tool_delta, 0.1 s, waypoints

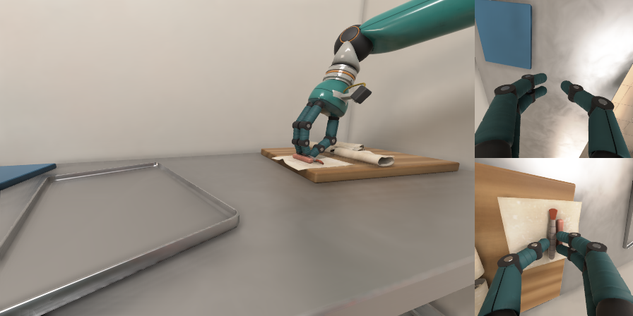R 153 66 396, -38 92 -14, -86 -40 -32, 9, tips 0 -15 145, 12 12 146, -12 11 146. L -456 -23 124, -6 99 16, 36 17 -92, 21, tips 0 20 145, 12 -19 146, -12 -19 146. Base. Head -18 12. Camera 959, 0 21 98, 100 0 0

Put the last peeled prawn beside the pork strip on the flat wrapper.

R500500500501500501507t500497500i500503500m500504500 L500500500500500500501t500500500i500500500m500500500 B500500500
